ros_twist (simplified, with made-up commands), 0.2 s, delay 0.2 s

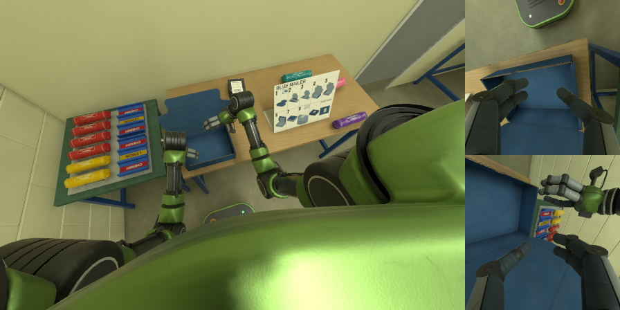R 538 -35 243, 7 84 -53, -31 53 79, 33, tips 0 -26 146, 12 24 146, -12 24 146. L 459 97 151, 5 -30 -95, 37 89 -27, 45, tips 0 31 145, 12 -30 146, -12 -30 147. Base. Camera 88 -18 893, 39 -12 -91, -30 -95 0

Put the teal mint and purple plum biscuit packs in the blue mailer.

right_twist: {linear: {x: 0.057, y: 0.001, z: 0.160}, angular: {x: -0.42, y: -0.43, z: 0.57}}
right_gripper: {position: 0.047}
right_thumb: {thumb_x: 0.000, thumb_y: -0.014, thumb_z: 0.000}
right_index: {index_x: 0.000, index_y: 0.016, index_z: 0.000}
right_middle: {middle_x: 0.000, middle_y: 0.014, middle_z: 0.000}
left_twist: {linear: {x: -0.118, y: -0.103, z: -0.063}, angular: {x: 0.03, y: 0.00, z: -0.56}}
left_gripper: {position: 0.056}
left_thumb: {thumb_x: 0.000, thumb_y: 0.011, thumb_z: 0.000}
left_index: {index_x: 0.000, index_y: -0.011, index_z: 0.000}
left_middle: {middle_x: 0.000, middle_y: -0.011, middle_z: 0.000}
cmd_vel: {linear: {x: 0.000, y: 0.000}, angular: {z: 0.00}}
